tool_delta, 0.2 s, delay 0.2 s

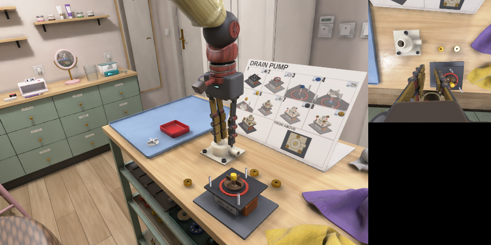R 82 321 582, 1 100 2, 66 1 -75, 27. Camera 466, -4 42 91, 99 11 0

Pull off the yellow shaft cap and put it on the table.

R436574501499499500500
